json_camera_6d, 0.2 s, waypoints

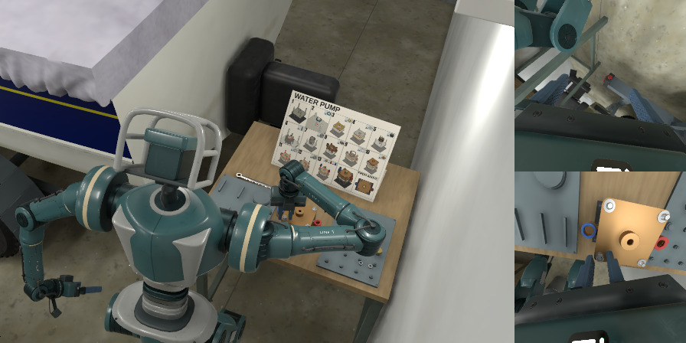R 92 145 1742, -6 69 72, 100 3 6, 23. L -621 423 1933, 57 13 81, -82 -1 58, 110. Base. Camera 2283, 6 -69 -72
{"right": {"position": [0.092, 0.145, 1.742], "rotation": [-0.019, -0.726, 0.687, 0.998, 0.027, 0.056], "gripper": 0.023}, "left": {"position": [-0.621, 0.423, 1.933], "rotation": [-0.087, 0.991, -0.101, -0.816, -0.013, 0.578], "gripper": 0.110}, "base": [0.000, 0.000, 0.000]}

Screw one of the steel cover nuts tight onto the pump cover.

{"right": {"position": [0.092, 0.145, 1.742], "rotation": [-0.523, -0.639, 0.564, 0.850, -0.345, 0.398], "gripper": 0.023}, "left": {"position": [-0.622, 0.423, 1.934], "rotation": [-0.087, 0.991, -0.101, -0.816, -0.013, 0.577], "gripper": 0.110}, "base": [0.000, 0.001, 0.000]}
